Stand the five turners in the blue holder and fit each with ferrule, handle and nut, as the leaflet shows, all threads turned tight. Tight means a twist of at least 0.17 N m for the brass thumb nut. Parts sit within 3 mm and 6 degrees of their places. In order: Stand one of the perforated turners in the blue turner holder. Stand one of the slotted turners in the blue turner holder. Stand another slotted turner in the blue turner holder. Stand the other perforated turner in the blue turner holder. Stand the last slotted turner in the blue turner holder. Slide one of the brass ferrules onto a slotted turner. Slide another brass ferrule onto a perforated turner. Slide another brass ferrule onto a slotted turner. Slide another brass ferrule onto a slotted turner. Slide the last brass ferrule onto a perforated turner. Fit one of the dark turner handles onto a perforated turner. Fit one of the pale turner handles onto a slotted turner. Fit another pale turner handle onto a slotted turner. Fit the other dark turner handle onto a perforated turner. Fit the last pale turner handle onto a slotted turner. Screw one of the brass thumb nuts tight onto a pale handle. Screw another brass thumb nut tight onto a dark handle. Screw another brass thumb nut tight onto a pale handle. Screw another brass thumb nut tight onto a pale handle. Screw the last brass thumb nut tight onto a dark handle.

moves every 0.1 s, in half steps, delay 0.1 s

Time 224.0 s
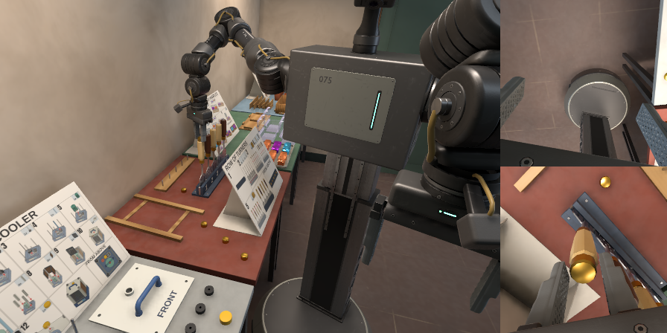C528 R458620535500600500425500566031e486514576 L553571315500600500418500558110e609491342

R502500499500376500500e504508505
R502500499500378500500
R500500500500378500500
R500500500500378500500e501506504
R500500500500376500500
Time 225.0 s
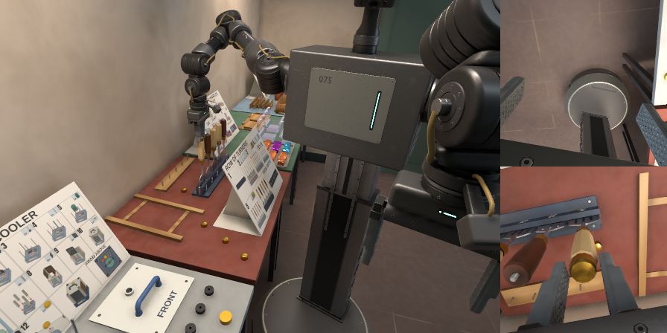C528 R458620535500600500485500401031e487517577 L553571315500600500418500558110e609491342

R500500500500378500500
R500500500500378500500
R500500500500378500500e501506502
R500500500500378500500
R500500500500378500500
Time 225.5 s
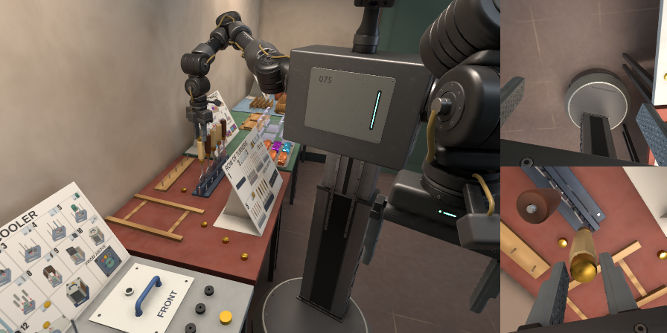C528 R458620535500600500580500440031e487518577 L553571315500600500418500558110e609491342

R501500502500404500469
R502500499500448500500
hold
hold
hold
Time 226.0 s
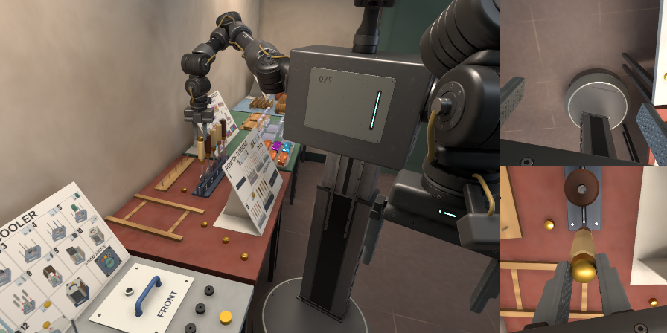C528 R458620535500600501600500490024e487518577 L553571315500600500418500558110e609491342

hold
R500500500499526498500e501506504
R500500500499570498500
R500500500500604500500
R502500499500618500500
R500500500500618500500e503498501
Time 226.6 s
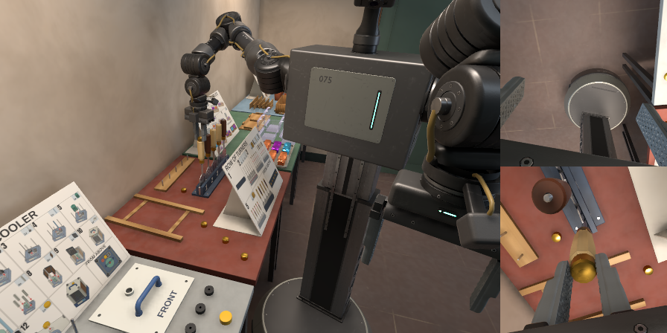C528 R458620535500600500582500443024e487518577 L553571315500600500418500558110e609491342

R500500500500620500500
R500500500500620500500
R500500500500618500500e500496500
R500500500500620500500
R500500500500620500500
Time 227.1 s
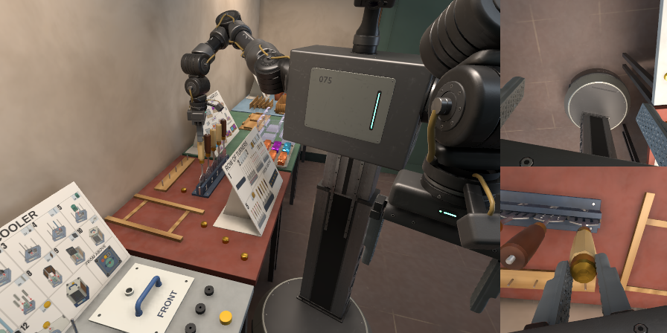C528 R458620535501600500492500400024e487517577 L553571315500600500418500558110e609491342

R500500500500618500500e503498501
R500500500500620500500
R500500500501620502500
R500500500501618502500e500496500
R500500500500618500500
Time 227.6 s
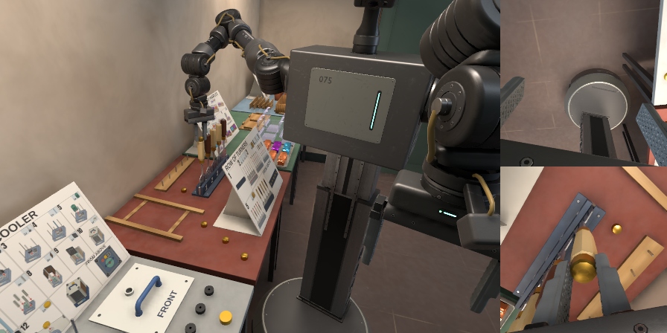C528 R458620535500600500410500457024e487516576 L553571315500600500418500558110e609491342

R500500500500620500500
R500500500500620500500e500496500
R500500500500618500500
R500500500500620500500
R500500500501622502500e499496498
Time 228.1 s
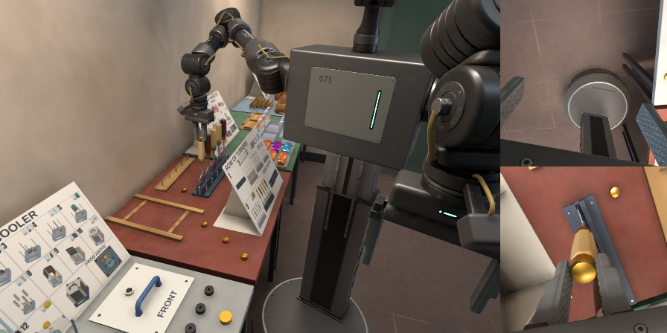C528 R458620535500600500417500555024e486515576 L553571315500600500418500558110e609491341

R500500500500622500500
R500500500500622500500
R500500500500596500500
R500500500501552502500
hold
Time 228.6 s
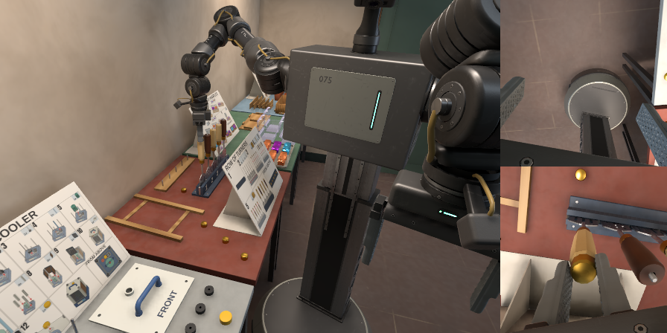C528 R458620535500600500495500600024e486513575 L553571315500600500418500558110e609491342

R500500500500504500500
hold
hold
R500500500500540500500e501504502
R500500500500572500500
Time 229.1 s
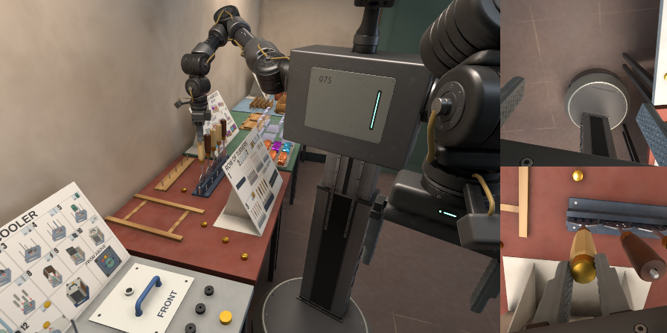C528 R458620535500600500499500600023e485513575 L553571315500600500418500558110e609491342

R500500500500560500500
R501500502500528500500
hold
hold
R500500500
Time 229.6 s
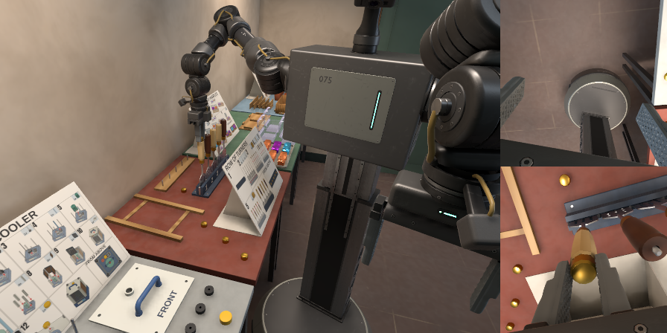C528 R458620536500600500532500595024e486513575 L553571315500600500418500558110e609491342

R500500500500500500515
hold
hold
hold
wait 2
R502476499
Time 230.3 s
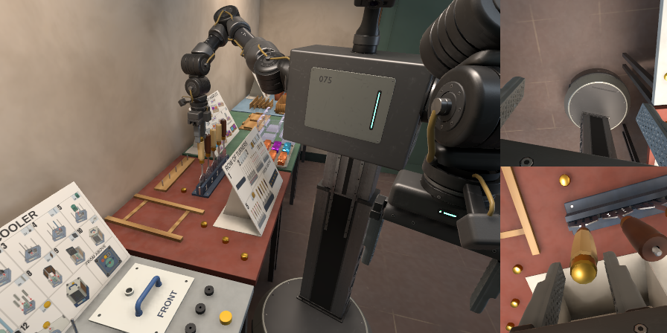C528 R458620536500600500532500595039e485513575 L553571315500600500418500558110e609491342

R501456491499496498500
R500456455495474491500
R501474412487448483500e441510475
R502498382483432478500e405538463
R505516372481430477500e391556454
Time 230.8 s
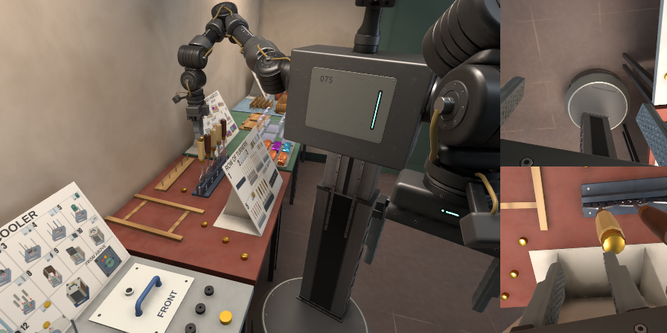C528 R458613524508600496509504600039e482510572 L554571315500600500418500558110e609491342

R514532373481436479500e385572443
R522540376483446483500e390584435
R530546382487456488500
R538554385491462493500
R543560394496470495500
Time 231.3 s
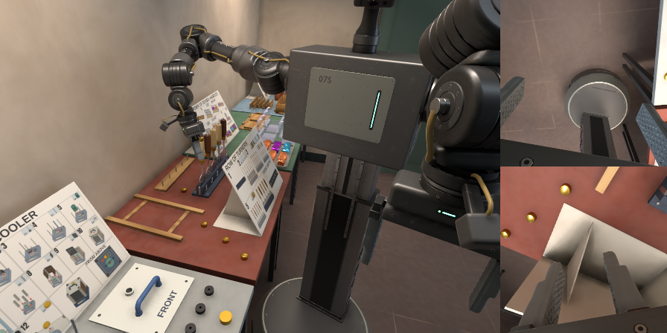C528 R463622493526596491462519591039e454529557 L553571315500600500418500558110e609491341

R547566399497474497500
R550570406496474500500
R556572411495474504500
R561572413496474506500e466604376
R564574414495470508500e473586365
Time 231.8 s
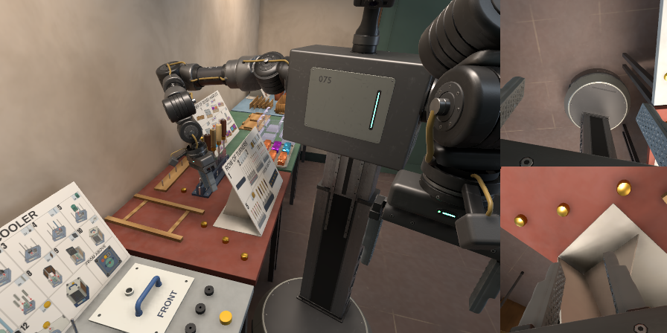C528 R476640468529596494442522579039e437558531 L553571315500600500418500558110e609491342

R563576417492464512500e481564353
R565580422491460516500e493560346
R562582427492452518500e510560340
R565584433493446522500e527562334
R561586436495440526500e546558327
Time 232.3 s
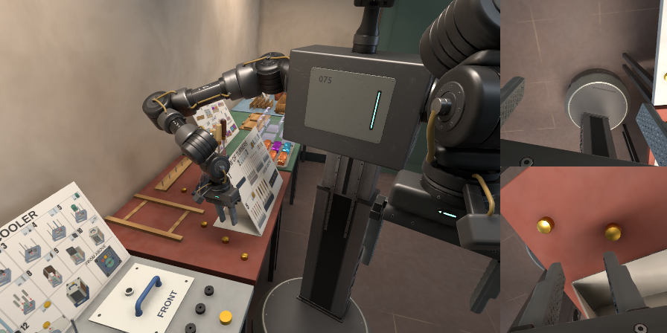C528 R492660448519598497416517552039e434577493 L553571315500600500418500558110e609491342

R555580443495438527500e561548334
R543566454498446524500e561536366
R531548469500458517500e553522401
R516526485502478510500
R505508496
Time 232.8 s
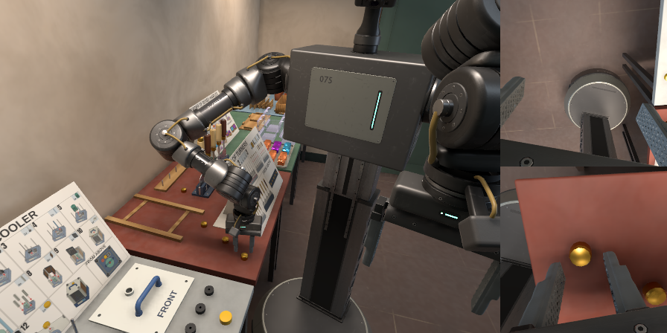C528 R503677437500600500400501509039e447588457 L553571315500600500418500558110e609491341

R500500500500500500500
hold
hold
R500512500
R498524501
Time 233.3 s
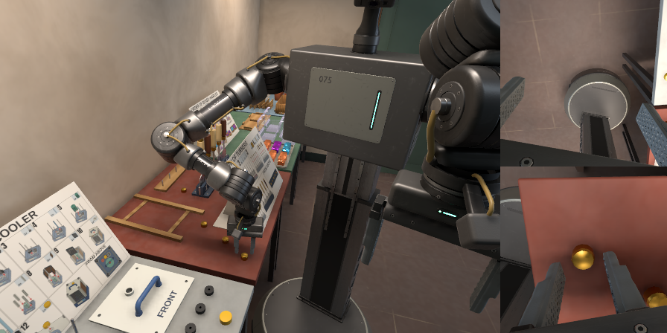C528 R503677436500600500400500508039e448588454 L553571315500600500418500558110e609491342

R498532501
R498530501
R501520502
R500506500
hold
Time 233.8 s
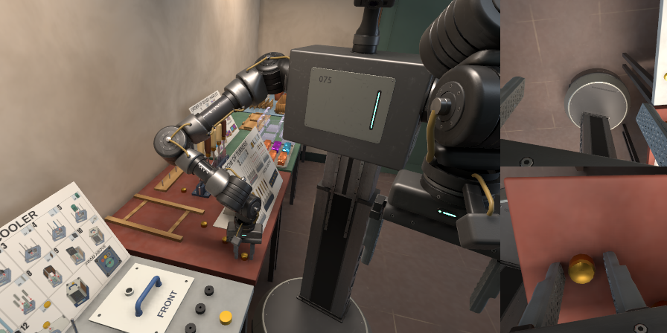C528 R503684437500600500400500508039e449592457 L553571315500600500418500558110e609491342

R500500500500500500461
R500500500
hold
hold
hold
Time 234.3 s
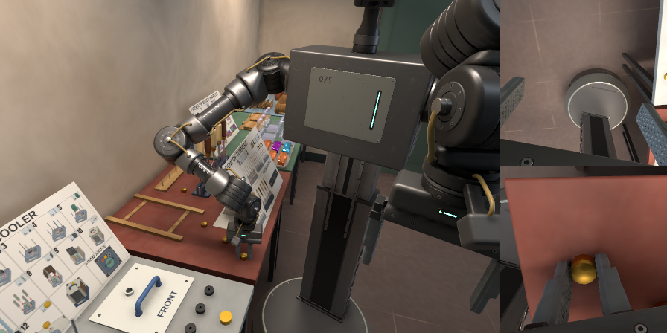C528 R503684437500600500400500508024e449592457 L553571315500600500418500558110e609491342

hold
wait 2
R496476501500496500500
R489450504499486498500
R464426513499458496500
R437418526499430496500e437418549
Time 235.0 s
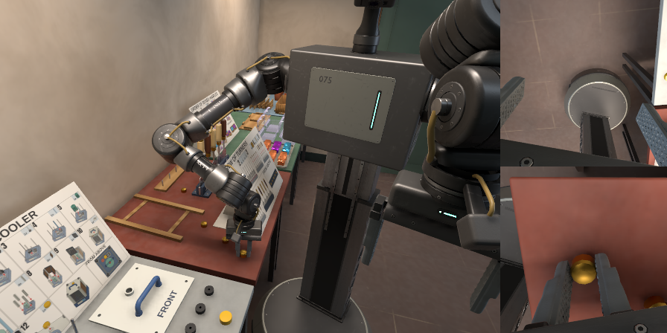C528 R502679437500600499400500504024e448589457 L553571315500600500418500558110e609491342

R420416537496410495500e428406582
R414418545495404493500
R415422553493402494500
R416424560490404497500
R419424569487404499500
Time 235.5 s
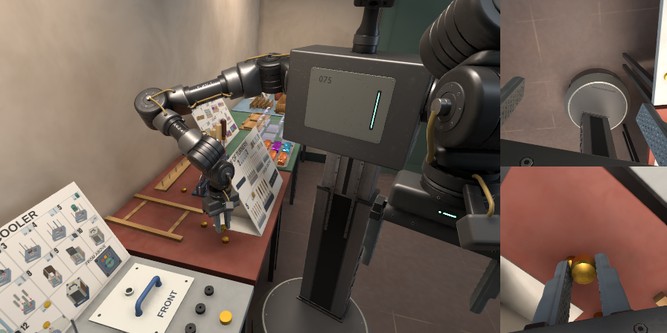C528 R483659446506600498423503436024e432568479 L553571315500600500418500558110e609491342

R424428578487408500500
R428430587486412503500
R435432593485416506500
R440434597485420506500
R444436600486422508500
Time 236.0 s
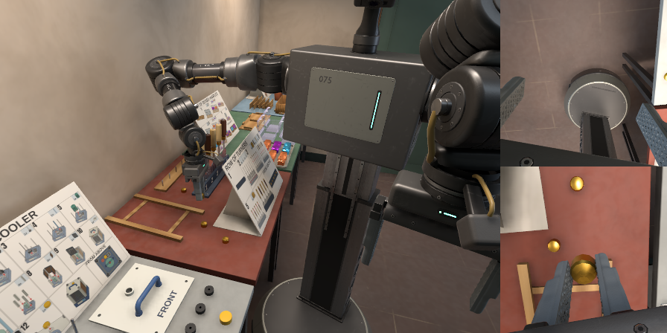C528 R464640466509599491491492401024e433551523 L553571315500600500418500558110e609491342

R450436604486426509500
R455438607487426511500
R460438609490426512500e602470618
R463440612490424514500e602446596
R471444616494424513500e597416575
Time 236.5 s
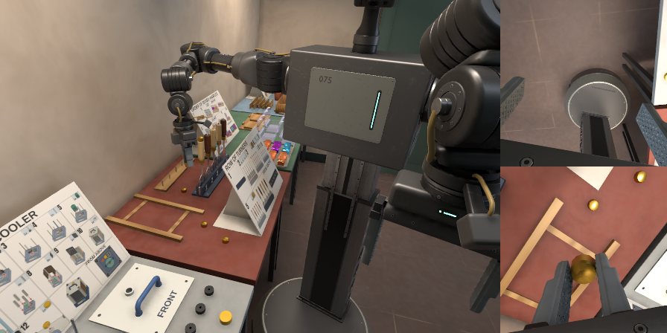C528 R452624492508599485554483418024e456542561 L553571315500600500418500558110e609491342

R477448620497422514500e594406557
R489456624499420515500
R503468627500418517500
R521486631504418516500
R537498632509420514500e601472535
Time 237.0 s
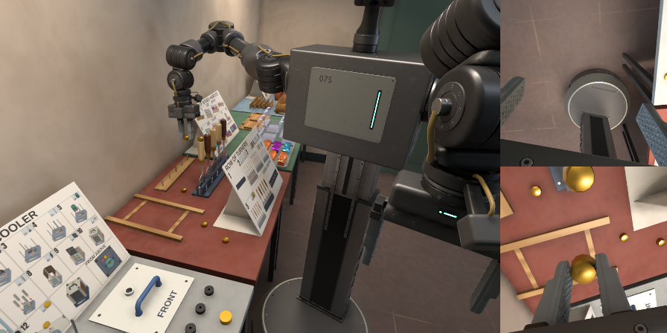C528 R447612523505599487595491472024e481524576 L553571315500600500418500558110e609491341

R548510623513426512500e596480528
R553520608514434510500e588490523
R548522582513448506500e568498517
R538518561510462503500
R520510531507480502500
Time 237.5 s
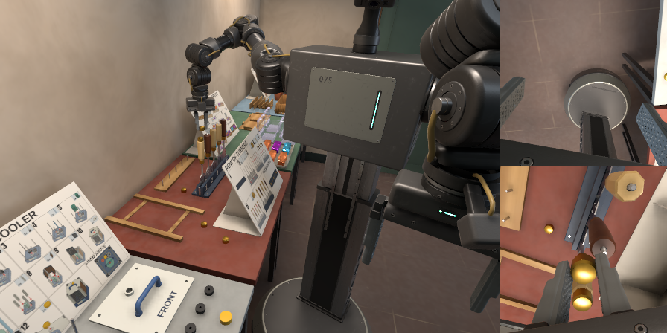C528 R458615552500600498595500531024e504520583 L553571315500600500418500558110e609491342

R507504512503492501500
R500500500
hold
hold
R506500487
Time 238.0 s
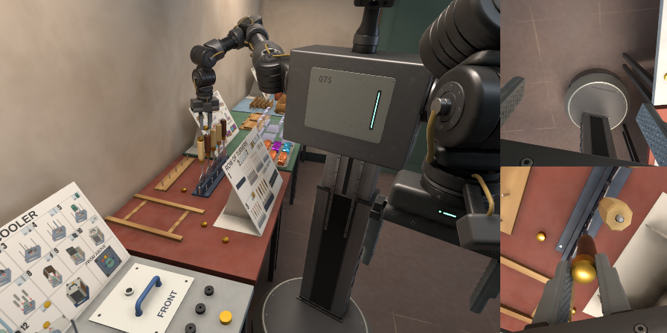C528 R461616556500600500592500539024e508520584 L553571315500600500418500558110e609491342

R511502477
R508504476
R504506483
R504506492
R502508499
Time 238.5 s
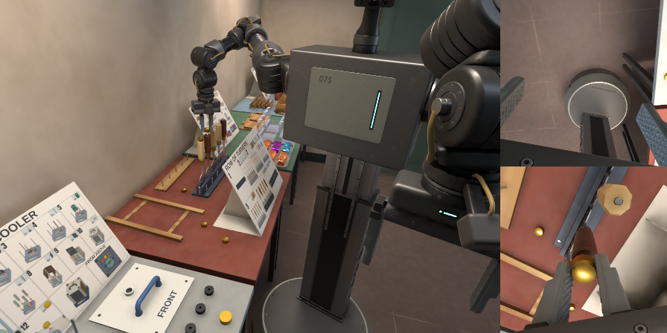C528 R462617552500600500592500539024e506520584 L553571315500600500418500558110e609491342

R501512502
R500514500500508500500
R499510498500546500500
R500504500500590500500e498506501
R500502500500614500500
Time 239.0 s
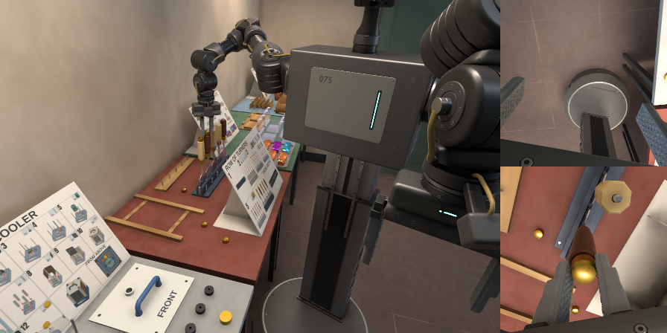C528 R463619552500600500596500528024e505522584 L553571315500600500418500558110e609491342

R500502500500620500500
R500502500500622500500e497502499
R500502500500624500500
R502502499500624500500e500508500
R500502500500622500500
